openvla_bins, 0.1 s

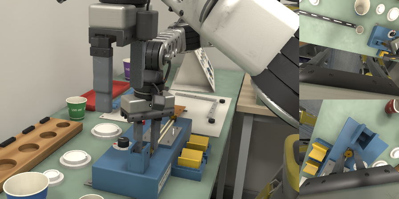R -8 106 798, -4 95 32, -89 11 -44, 29. L -39 -13 499, -4 95 32, 31 -29 90, 110. Base. Camera 1261, 4 -95 -32

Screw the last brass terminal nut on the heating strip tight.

128 128 128 128 128 128 43 128 128 128 128 128 128 255 128 128 128
